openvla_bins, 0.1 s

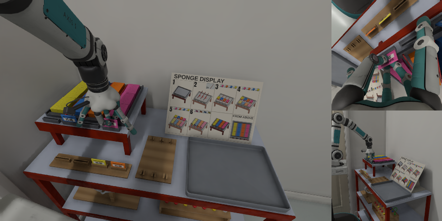R -199 39 570, -4 72 69, 14 -68 72, 2, tips 0 -6 145, 96 -31 142, 6 9 147, -6 8 148, -97 -32 142. Base. Camera 596, 5 -78 -62

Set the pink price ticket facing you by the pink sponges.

128 129 129 128 128 128 0 128 128 128 128 128 128 128 128 128 128 128 128 128 128 128 128 128 128
